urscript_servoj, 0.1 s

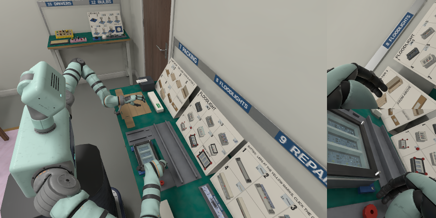R joints 54 59 -60 117 65 -63 51, 467 -130 32, -1 0 -100, 77 64 -1, 40, tips 13 13 105, 18 65 105, 3 65 105. L joints 67 93 -93 135 -18 -71 138, 498 291 168, 76 -1 -65, -63 18 -75, 31, tips 13 -17 104, 17 -61 105, 3 -61 106. Torso joints 225. Base. Camera 268 -573 920, 30 68 -67, 93 -38 4
servoj([0.9389, 1.0346, -1.0385, 2.0497, 1.1409, -1.1058, 0.8894]) # right
rq_move(129) # right
set_thumb([0.013, 0.013, 0.105]) # right
set_index([0.018, 0.065, 0.105]) # right
set_middle([0.003, 0.065, 0.105]) # right
servoj([1.1720, 1.6221, -1.6219, 2.3649, -0.3157, -1.2433, 2.4016]) # left
rq_move(157) # left
set_thumb([0.013, -0.017, 0.104]) # left
set_index([0.017, -0.061, 0.105]) # left
set_middle([0.003, -0.061, 0.106]) # left
set_torso([0.225])
set_base([0.000, 0.000, 0.0000])

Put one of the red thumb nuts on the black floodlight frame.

servoj([0.9108, 1.0161, -1.0448, 2.0316, 1.0919, -1.0831, 0.8795]) # right
rq_move(155) # right
set_thumb([0.013, 0.021, 0.104]) # right
set_index([0.018, 0.060, 0.105]) # right
set_middle([0.003, 0.063, 0.105]) # right
rq_move(156) # left
